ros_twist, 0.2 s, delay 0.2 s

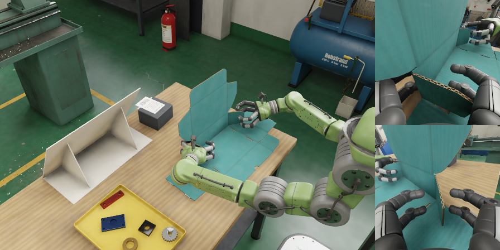R 609 -139 49, 70 66 -28, 67 -74 -7, 44, tips 18 -30 131, 18 29 131, -18 30 131, -18 -30 131. L 635 95 36, 35 -86 -37, -91 -40 7, 44, tips 18 30 131, 18 -30 131, -18 -30 131, -18 30 131. Base. Camera 74 871 1018, 47 -57 -67, -77 -63 0

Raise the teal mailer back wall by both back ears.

right_twist: {linear: {x: 0.000, y: 0.000, z: 0.000}, angular: {x: 0.00, y: 0.00, z: 0.00}}
right_gripper: {position: 0.044}
right_thumb: {thumb_x: 0.000, thumb_y: 0.000, thumb_z: 0.000}
right_index: {index_x: 0.000, index_y: 0.000, index_z: 0.000}
right_middle: {middle_x: 0.000, middle_y: 0.000, middle_z: 0.000}
right_ring: {ring_x: 0.000, ring_y: 0.000, ring_z: 0.000}
left_twist: {linear: {x: -0.016, y: 0.018, z: 0.003}, angular: {x: 0.00, y: 0.00, z: 0.00}}
left_gripper: {position: 0.076}
left_thumb: {thumb_x: 0.000, thumb_y: 0.060, thumb_z: 0.050}
left_index: {index_x: 0.000, index_y: -0.052, index_z: 0.042}
left_middle: {middle_x: 0.000, middle_y: -0.051, middle_z: 0.042}
left_ring: {ring_x: 0.000, ring_y: 0.052, ring_z: 0.042}
cmd_vel: {linear: {x: 0.000, y: 0.000}, angular: {z: 0.00}}
